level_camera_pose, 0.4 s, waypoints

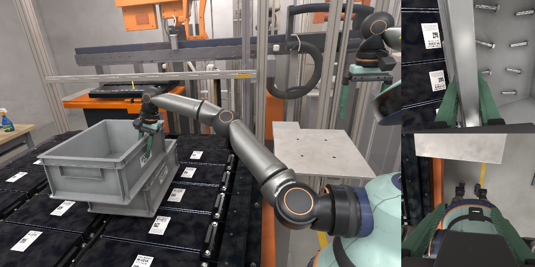R 428 264 656, 0 100 0, 97 0 -24, 80. L -250 432 834, -29 96 1, -94 -29 20, 23. Camera 524, -3 40 92, 100 7 0
R607566414500600500597500476080 L437608458471596501406471520023

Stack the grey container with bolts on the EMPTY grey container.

R608566414500600500597500476080 L437606459465594502408465519000
